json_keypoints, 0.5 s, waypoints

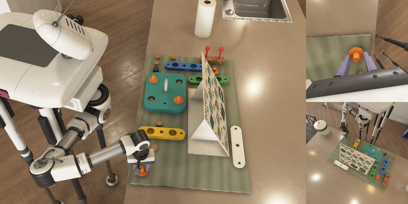R 499 -132 43, 0 0 -100, -91 -41 0, 40. Base. Camera 742 -720 1226, -20 62 -76, 95 32 1
{"arm": {"points": [498.6, -132.3, 162.6, 526.3, -120.0, 42.7, 471.9, -144.8, 42.4]}, "base": [0.0, 0.0, 0.000]}

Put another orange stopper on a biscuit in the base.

{"arm": {"points": [499.3, -132.5, 161.6, 524.2, -121.0, 41.6, 474.3, -143.6, 41.6]}, "base": [-0.1, 0.3, 0.000]}
